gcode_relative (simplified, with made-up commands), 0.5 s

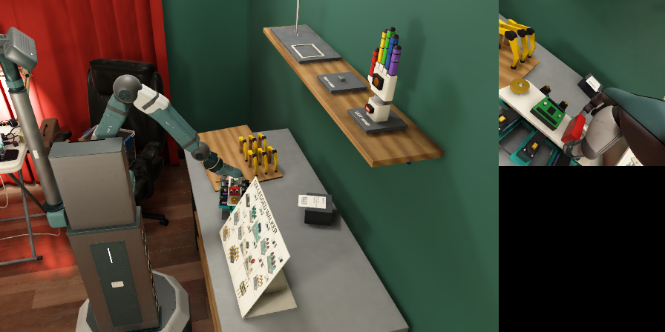R -10 -518 127, 0 -7 -100, -18 -98 7, 36, tips 16 12 124, 16 81 126, 6 44 65. Base. Camera -1425 -339 1258, 80 -14 -58, -17 -99 0

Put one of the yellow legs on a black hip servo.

G91 G1 X-0.3 Y-0.7 Z24.8 A0.0 B0.0 C0.0 S24.5
M100 (thumb) -0.9 13.3 0.0
M100 (index) 0.0 -11.7 -1.0
M100 (middle) 0.0 -1.2 5.4
